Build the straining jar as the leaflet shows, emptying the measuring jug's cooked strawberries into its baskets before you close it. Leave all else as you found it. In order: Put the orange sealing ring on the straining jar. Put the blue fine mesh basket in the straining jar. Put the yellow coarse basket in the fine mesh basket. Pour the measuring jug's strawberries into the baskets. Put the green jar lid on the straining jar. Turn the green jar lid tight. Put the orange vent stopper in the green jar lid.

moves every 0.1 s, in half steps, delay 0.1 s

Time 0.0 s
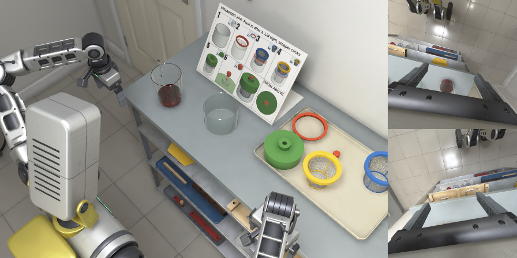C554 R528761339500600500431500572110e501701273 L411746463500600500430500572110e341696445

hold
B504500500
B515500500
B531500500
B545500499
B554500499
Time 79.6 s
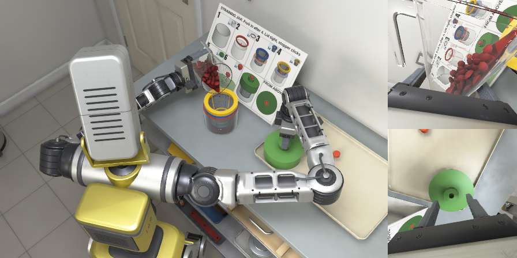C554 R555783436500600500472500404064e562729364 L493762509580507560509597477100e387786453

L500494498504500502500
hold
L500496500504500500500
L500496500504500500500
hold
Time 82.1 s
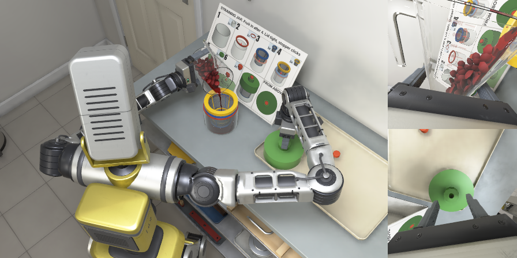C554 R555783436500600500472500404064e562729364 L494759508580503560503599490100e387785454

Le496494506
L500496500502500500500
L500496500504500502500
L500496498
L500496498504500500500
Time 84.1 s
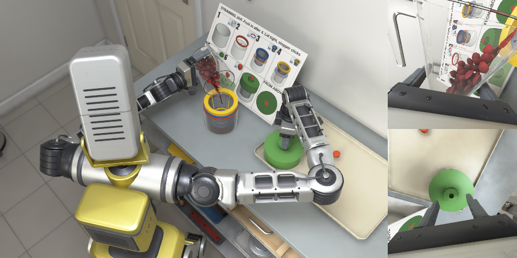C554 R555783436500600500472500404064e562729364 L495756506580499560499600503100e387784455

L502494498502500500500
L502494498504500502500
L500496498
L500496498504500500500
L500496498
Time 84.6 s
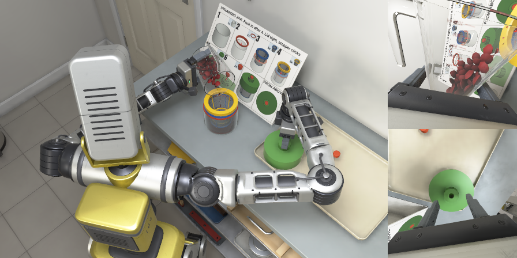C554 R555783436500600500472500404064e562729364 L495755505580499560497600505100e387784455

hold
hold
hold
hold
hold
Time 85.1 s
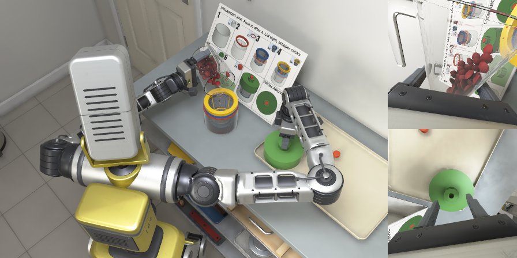C554 R555783436500600500472500404064e562729364 L495755505580498560497600506100e387784455

hold
hold
hold
hold
hold
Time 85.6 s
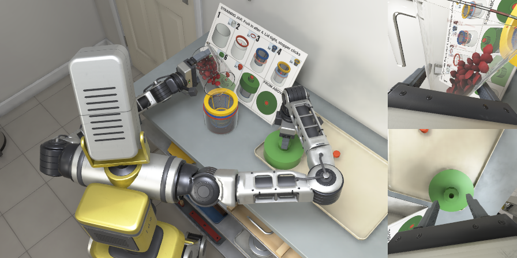C554 R555783436500600500472500404064e562729364 L495755505580498560497600506100e387784455

hold
hold
hold
hold
hold
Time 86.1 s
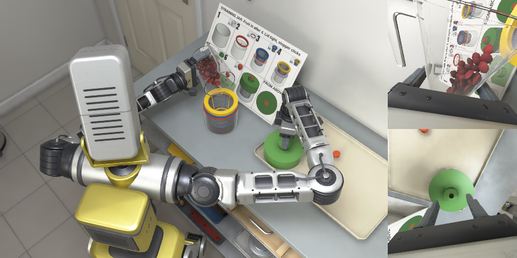C554 R555783436500600500472500404064e562729364 L495755505580498560497600506100e387784455

hold
hold
hold
hold
hold
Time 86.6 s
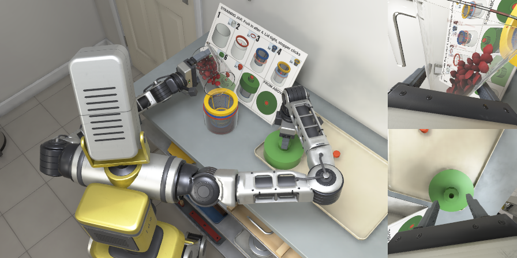C554 R555783436500600500472500404064e562729364 L495755505580498560497600506100e387784455

hold
hold
hold
hold
hold
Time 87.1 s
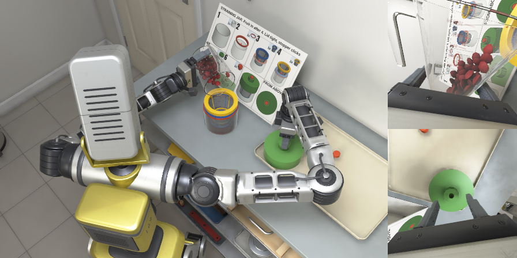C554 R555783436500600500472500404064e562729364 L495755505580498560497600506100e387784455

hold
hold
hold
hold
hold
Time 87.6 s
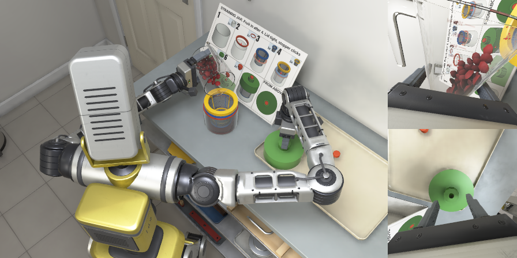C554 R555783436500600500472500404064e562729364 L495755505580498560497600506100e387784455

hold
hold
hold
hold
hold
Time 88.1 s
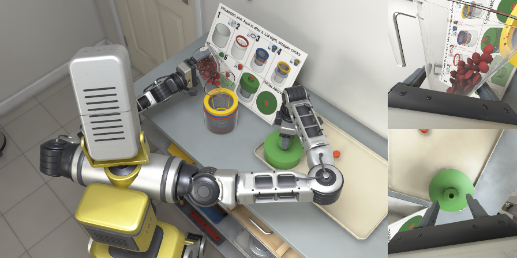C554 R555783436500600500472500404064e562729364 L495755505580498560497600506100e387784455

hold
hold
hold
hold
hold
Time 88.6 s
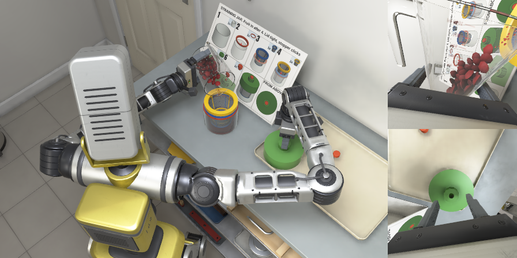C554 R555783436500600500472500404064e562729364 L495755505580498560497600506100e387784455

hold
hold
hold
L500496498502500502500
L500494498
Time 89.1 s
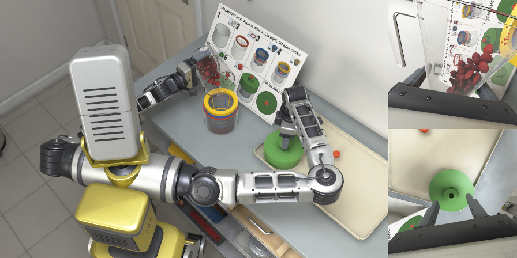C554 R555783436500600500472500404064e562729364 L495755505580498560497600506100e387784455

L498494498504500500500
L498496500504500500500
L498496500
L498496500502500502500
L500496498504500502500
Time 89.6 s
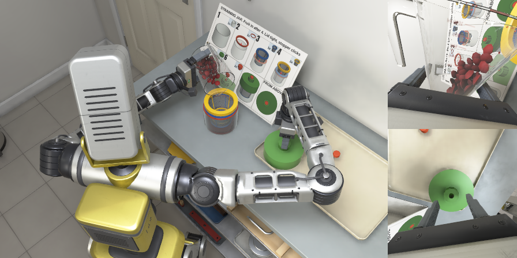C554 R555783436500600500472500404064e562729364 L495754505580498560496600509100e387784455

L500496498504500500500
L502496498504500500500
L500496498
L500496498502500500500
L498496500504500502500
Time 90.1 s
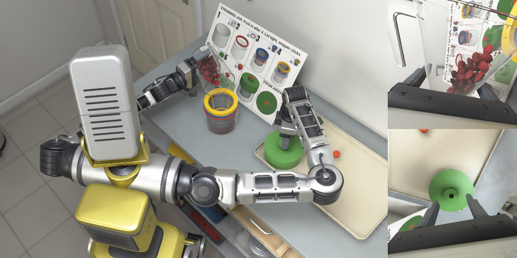C554 R555783436500600500472500404064e562729364 L495753505580497560495599512100e387783456

L498496500
L498496498504500500500
hold
L502498498502500500500
L502496498504500502500
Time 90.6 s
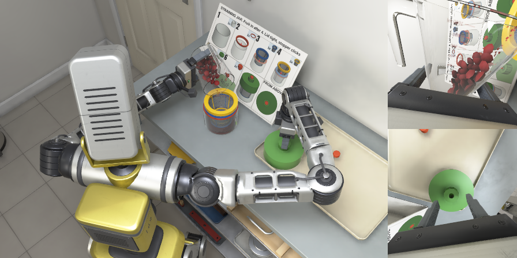C554 R555783436500600500472500404064e562729364 L494752504580496560494599515100e386783456

L502496498
L500496498502500500500
L500494496502502500500
L502494496504500500500
L502494498504500502500
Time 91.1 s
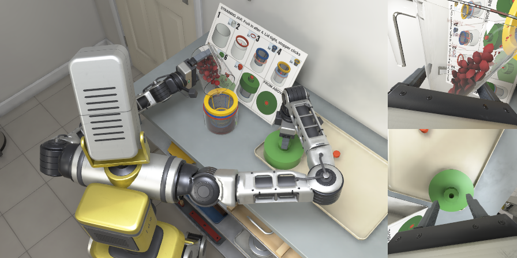C554 R555783436500600500472500404064e562729364 L495752504580495560493598518100e386783456

L502496498504500502500
L500496498
L500496496502500500500
L500496496504500500500
L500496498
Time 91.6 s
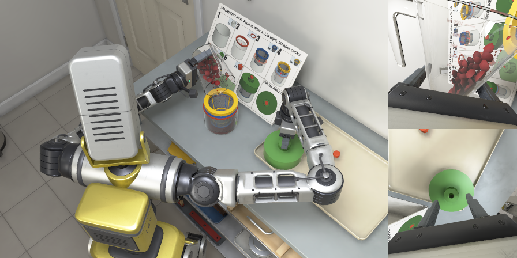C554 R555783436500600500472500404064e562729364 L495751503580495560491597521100e386782457

L500496498502500500500
L500494498504500500500
L500496496504500502500
L500496496504500502500
L500496496e496494506
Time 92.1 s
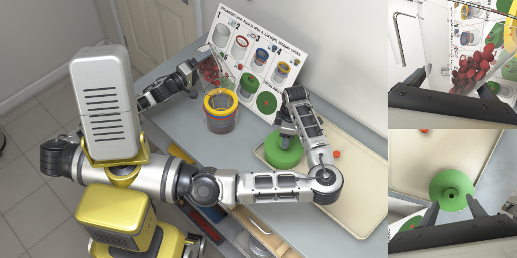C554 R555783436500600500472500404064e562729364 L495750502580494559490596524100e386782457

L500496496502500500500
L502496496504500500500
hold
L502498498502500502500
L500496498502500502500
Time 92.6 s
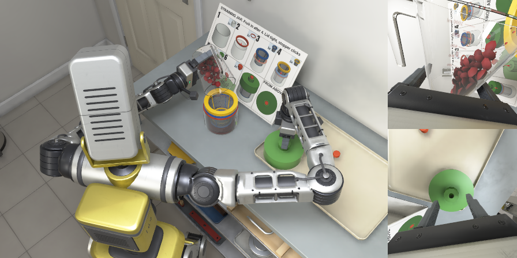C554 R555783436500600500472500404064e562729364 L496749502580492559489596527100e386781457

L500494496504500500500
L502496496504500500500
L502498498504500500500
L502498498
L500496496502500502500
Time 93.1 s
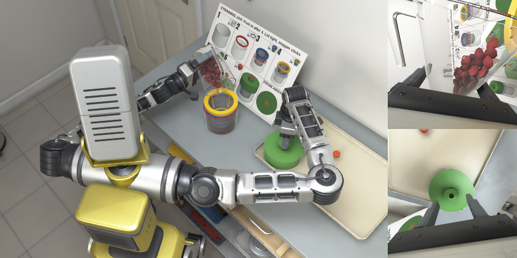C554 R555783436500600500472500404064e562729364 L496749501580492559488595530100e386781457

L500494496504500502500
hold
L500496498502500500500
L502496498502500500500
L502496496504500500500
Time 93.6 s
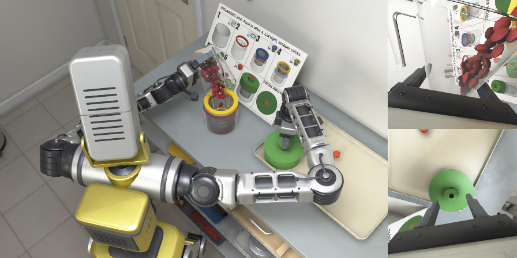C554 R555783436500600500472500404064e562729364 L496748500580491559486594532100e386781458

L502496496
L500498498502500500500
L500498500
hold
hold
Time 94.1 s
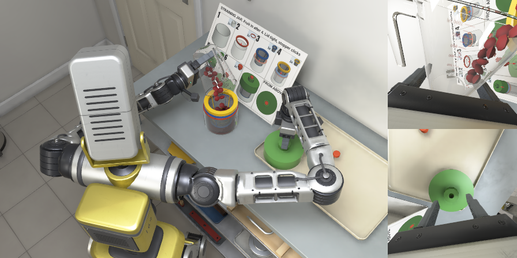C554 R555783436500600500472500404064e562729364 L497747500580490559486593535100e387781458

hold
hold
hold
hold
hold
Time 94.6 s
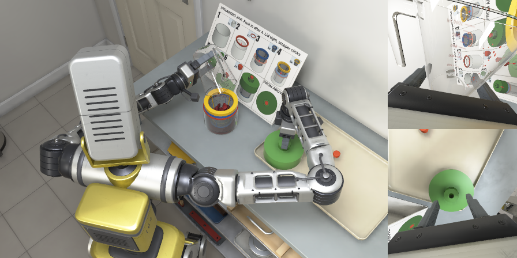C554 R555783436500600500472500404064e562729364 L497747500580490559486593535100e387781458

hold
hold
hold
hold
hold
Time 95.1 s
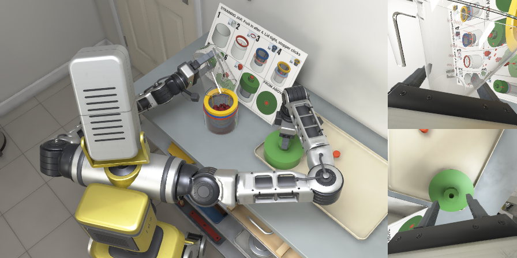C554 R555783436500600500472500404064e562729364 L497747500580490559486593535100e387781458

hold
L498500500
L498500502498500500500
L498500502496500500500
L498502504496500498500
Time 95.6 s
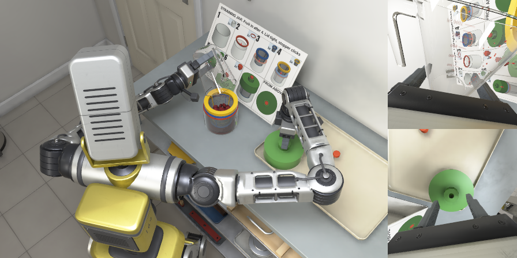C554 R555783436500600500472500404064e562729364 L496748500580491559486593534100e386781458

L498504504494500498500
L498508506492500497500
L497506508492500497500
L497508510490500495500
L495510510490500495500
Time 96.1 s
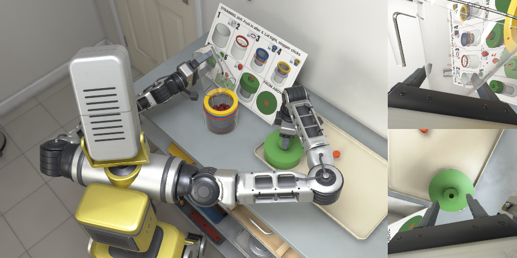C554 R555783436500600500472500404064e562729364 L496749501580492559488595529100e386781457

L495510508488500495500
L495510508486500495500
L495510510486500493500
L495514512484500493500
L493516512482500493500
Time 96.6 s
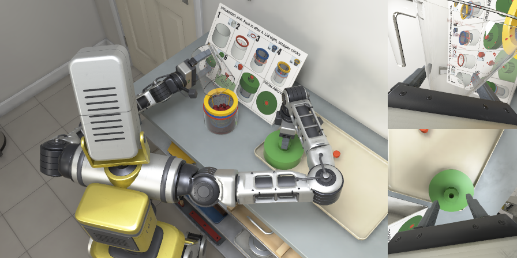C554 R555783436500600500472500404064e562729364 L495752504580495560492598518100e386783456

L495516510482500493500e494500500
L495516512482500493500e496500500
L497514512480500493500
L497516510478500493500
L497516510479500491500
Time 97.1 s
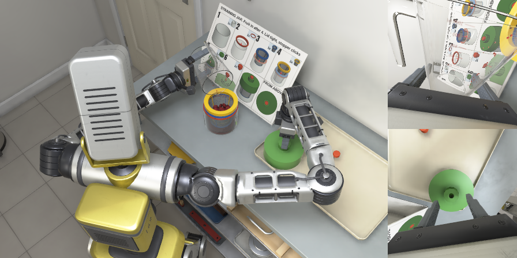C554 R555783436500600500472500404064e562729364 L493756507580500560499600501100e385784455

L497520510479500491500
L497520510477500490500
L495518510477500490500
L495518508477500490500
L498518506477500490500
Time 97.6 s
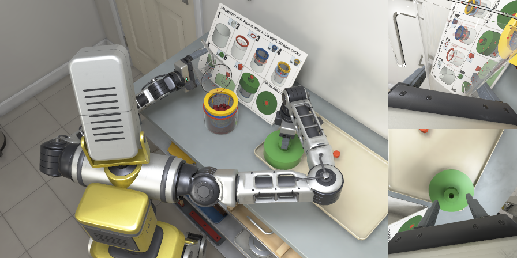C554 R555783436500600500472500404064e562729364 L493761510580506560508598480100e386786454

L498518504475500490500
L498520502475500490500e500502498
L500518502475500490500e500502498
L500516502475500490500e502504496
L500514502475500488500e504504496
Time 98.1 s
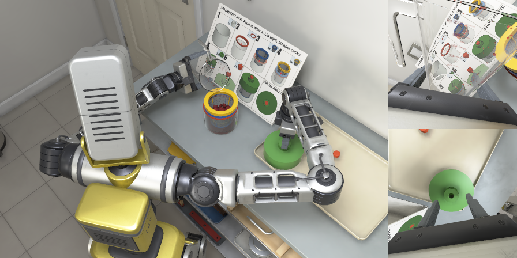C554 R555783436500600500472500404064e562729364 L492766511581512557516589458100e386787453

L498514502475500488500
L496512500475500490500
L492512499473500490500
L484510499475500490500
L476512498475500490500
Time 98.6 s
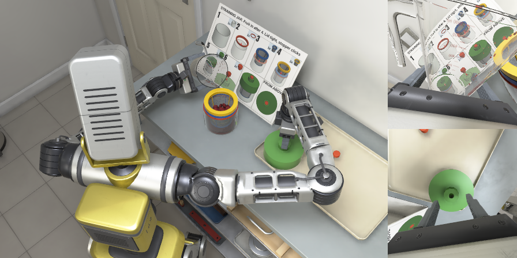C554 R555783436500600500472500404064e562729364 L491770511582518554524574438100e386788452

L470512500475500488500
L468514502475500490500
L462516502477500490500
L458514499477500490500e460504495
L458518499477500490500e460504493
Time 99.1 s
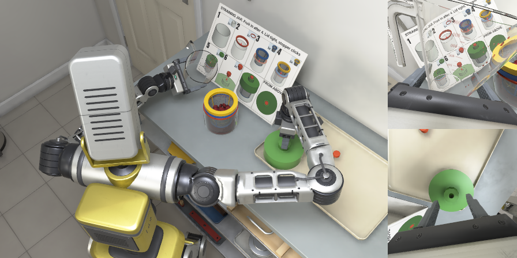C554 R555783436500600500472500404064e562729364 L483774511584522549530555422100e380790450

L462518500479500491500e464504492
L464520498478500493500
L464518496480500493500
L466516494480500493500
L466516494480500493500
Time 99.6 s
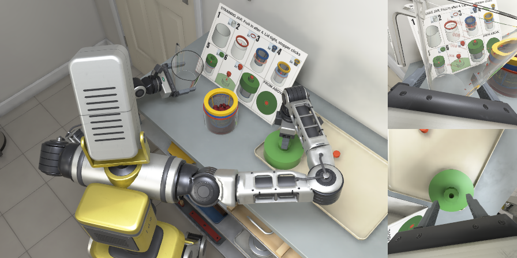C554 R555783436500600500472500404064e562729364 L473779510586525544534536413100e370791447

L468514496482500493500
L470514496482500493500
L472516498484498493500
L474516498486500493500
L474520496486500495500
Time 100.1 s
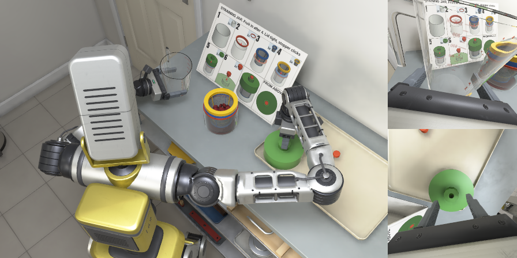C554 R555783436500600500472500404064e562729364 L464783509588526540537518409100e363793444

L476520496488500495500
L480520495488500495500
L482516497490500495500
L486516499492500497500e484498495
L488514499494500498500
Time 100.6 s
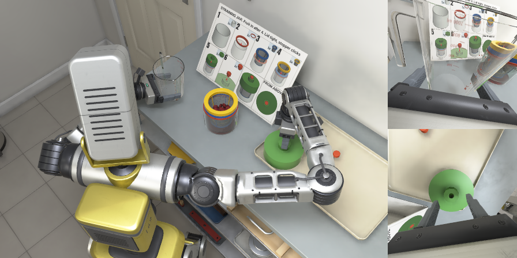C554 R555783436500600500472500404064e562729364 L458788508589526537537506407100e358793441

L490512497494500498500
L492510495494500498500
L496508498
L498506500
L498508500
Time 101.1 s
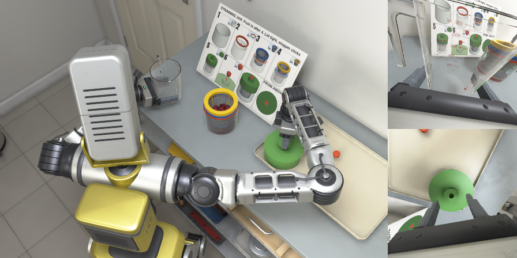C554 R555783436500600500472500404064e562729364 L456791508590526536537500407100e356794439

L498510502
L498514504
L498516504
L498516504
L500514504
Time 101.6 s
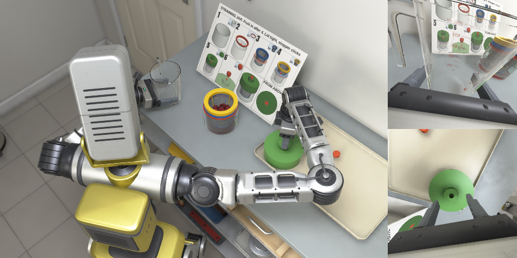C554 R555783436500600500472500404064e562729364 L455795508590526536537500407100e356794438

hold
hold
hold
L500500500
hold
